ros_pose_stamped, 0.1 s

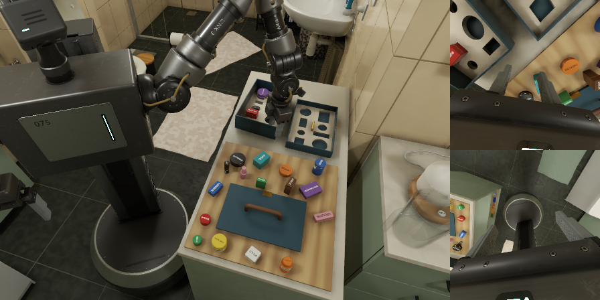R 371 -110 330, 0 0 -100, 0 -100 0, 110. L 83 611 113, 0 -1 -100, 100 -3 0, 51. Camera 741 224 868, -62 18 -77, 28 96 0
right_pose: {position: {x: 0.3710, y: -0.1096, z: 0.3304}, orientation: {x: 1.000, y: 0.000, z: 0.000, w: 0.000}}
right_gripper: {position: 0.1100}
left_pose: {position: {x: 0.0830, y: 0.6108, z: 0.1130}, orientation: {x: 0.716, y: 0.698, z: -0.001, w: 0.003}}
left_gripper: {position: 0.0505}

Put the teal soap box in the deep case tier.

right_pose: {position: {x: 0.3711, y: -0.1095, z: 0.3304}, orientation: {x: 1.000, y: 0.000, z: 0.000, w: 0.000}}
left_pose: {position: {x: 0.1100, y: 0.5895, z: 0.1128}, orientation: {x: 0.652, y: 0.758, z: -0.001, w: 0.003}}
